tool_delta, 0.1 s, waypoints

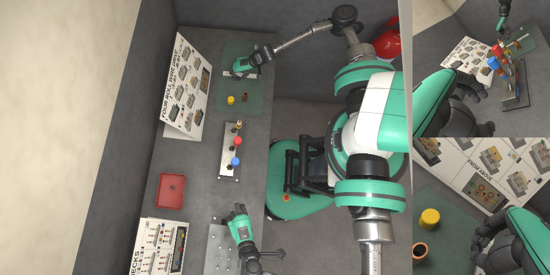R 103 1195 667, 0 100 0, -99 0 13, 11, tips 15 33 124, 25 58 126, 6 60 125, -10 41 57, -21 40 52. L 78 1073 22, -9 91 39, 20 40 -89, 37, tips 15 -21 124, 24 -73 125, 6 -73 125, -10 -41 66, -21 -40 59. Base. Camera 1281, -5 96 29, 100 5 0

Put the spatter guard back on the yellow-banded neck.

R509500447500500500489t501513496i498492497m500494498r500501499l500500500 L500500500500500500501t500500500m500499500r500500500l500500500 B500500500
